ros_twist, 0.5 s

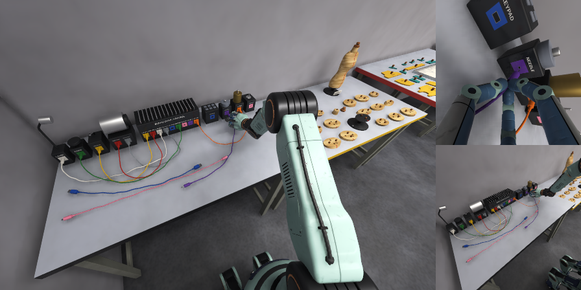R 735 -176 49, 90 7 -43, 30 -81 50, 3, tips 0 -10 147, 7 4 147, -9 5 147. Base. Camera 47 181 681, 62 -24 -75, -37 -93 0

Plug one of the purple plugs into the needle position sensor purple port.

twist: {linear: {x: 0.005, y: 0.000, z: 0.001}, angular: {x: -0.01, y: 0.03, z: 0.12}}
gripper: {position: 0.000}
thumb: {thumb_x: 0.000, thumb_y: 0.000, thumb_z: 0.000}
index: {index_x: 0.000, index_y: 0.000, index_z: 0.000}
middle: {middle_x: 0.000, middle_y: 0.000, middle_z: 0.000}
cmd_vel: {linear: {x: 0.000, y: 0.000}, angular: {z: 0.000}}
